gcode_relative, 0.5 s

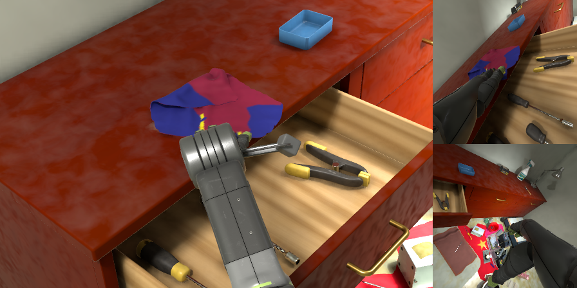R 434 51 996, 0 0 -100, 100 0 0, 96, tips 15 -12 123, 21 106 124, 4 106 125, -13 107 122, -28 104 102. L 502 616 733, 16 -8 -98, -99 -7 -16, 30, tips 56 -104 74, 27 -143 97, 5 -155 100, -18 -146 96, -40 -123 85. Camera -311 634 1466, 78 0 -62, -4 -100 -5

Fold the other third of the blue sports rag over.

T2 G91 G1 X-9.6 Y18.9 Z-0.3 A0.0 B0.2 C-4.4 S26.9
T2 M100 (middle) -0.2 1.5 1.9
T2 M100 (ring) 0.1 0.8 1.4
